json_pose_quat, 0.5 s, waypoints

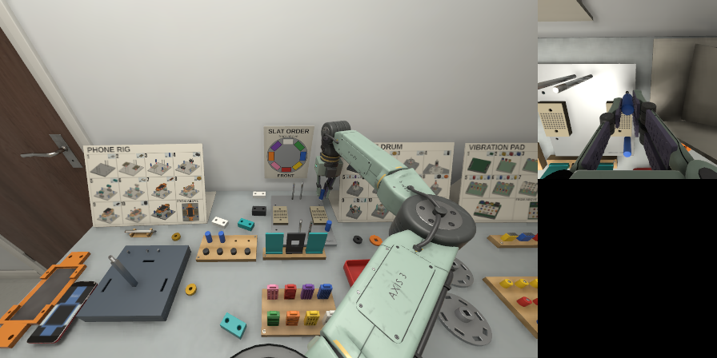R 808 -211 86, 0 0 -100, -1 -100 0, 16. Base. Head 0 36. Camera 244 0 558, 81 0 -59, 0 -100 0
{"arm": {"position": [0.808, -0.211, 0.086], "rotation": [0.000, 1.000, -0.004, -0.001], "gripper": 0.016}, "base": [0.000, 0.000, 0.000], "head": [0.001, 0.628]}

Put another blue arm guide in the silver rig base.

{"arm": {"position": [0.807, -0.210, 0.072], "rotation": [0.001, 1.000, -0.004, 0.002], "gripper": 0.010}, "head": [0.017, 0.630]}
